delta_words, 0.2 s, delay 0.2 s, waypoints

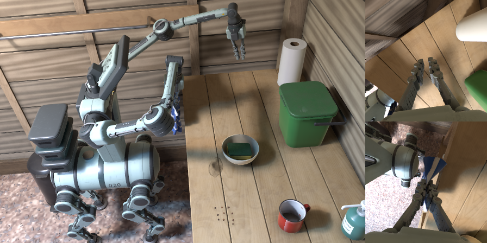R -113 1001 1219, -12 99 8, 99 11 6, 3. L 224 927 1483, 19 98 1, 94 -18 -30, 13. Camera 1935, -5 67 74, 100 7 0

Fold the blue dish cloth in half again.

R right 17 down 6 away 1 tipright 1 close 3 L right 0
